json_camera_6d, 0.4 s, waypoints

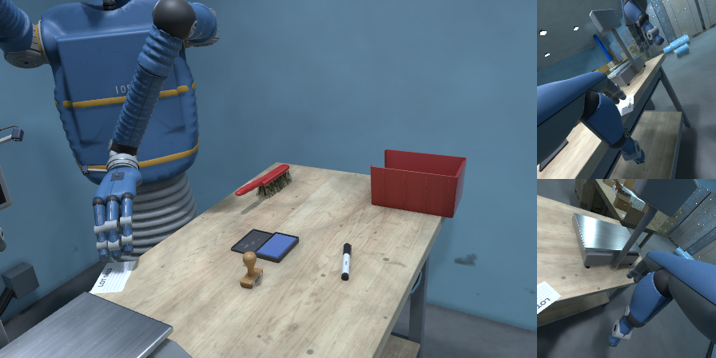R -581 177 930, 8 92 39, 24 36 -90, 154, tips 26 -17 196, 37 167 198, 7 168 200, -22 169 194. L -403 180 1200, 14 99 -2, -11 4 99, 151, tips 28 12 198, 37 -165 199, 7 -165 199, -22 -166 193. Camera 1439, -8 -92 -39
{"right": {"position": [-0.581, 0.177, 0.930], "rotation": [0.967, -0.166, 0.192, 0.241, 0.364, -0.900], "gripper": 0.154, "thumb": [0.026, -0.017, 0.196], "index": [0.037, 0.167, 0.198], "middle": [0.007, 0.168, 0.200], "ring": [-0.022, 0.169, 0.194]}, "left": {"position": [-0.403, 0.180, 1.200], "rotation": [-0.984, 0.134, -0.119, -0.115, 0.036, 0.993], "gripper": 0.151, "thumb": [0.028, 0.012, 0.198], "index": [0.037, -0.165, 0.199], "middle": [0.007, -0.165, 0.199], "ring": [-0.022, -0.166, 0.193]}}

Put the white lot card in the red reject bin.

{"right": {"position": [-0.581, 0.177, 0.930], "rotation": [0.967, -0.166, 0.192, 0.241, 0.363, -0.900], "gripper": 0.154, "thumb": [0.026, -0.017, 0.196], "index": [0.037, 0.167, 0.199], "middle": [0.007, 0.168, 0.200], "ring": [-0.022, 0.168, 0.194]}, "left": {"position": [-0.398, 0.198, 1.176], "rotation": [-0.984, 0.136, -0.115, -0.074, 0.278, 0.958], "gripper": 0.111, "thumb": [0.027, -0.009, 0.198], "index": [0.037, -0.141, 0.200], "middle": [0.007, -0.144, 0.199], "ring": [-0.022, -0.144, 0.193]}}
